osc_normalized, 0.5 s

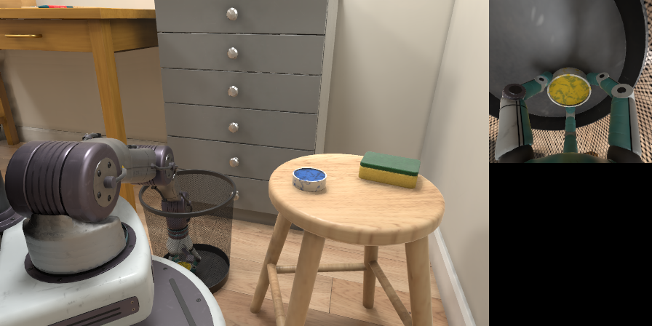R 293 356 18, 0 0 -100, -88 48 0, 52, tips 0 -33 123, 27 15 122, -29 17 123. Camera 75 -459 719, 43 81 -39, 88 -47 0

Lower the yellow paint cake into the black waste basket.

[0.000, 0.000, 0.000, 0.000, 0.000, 0.000, -0.28, 0.000, -0.114, 0.008, 0.116, 0.068, 0.009, -0.106, 0.076, 0.009]
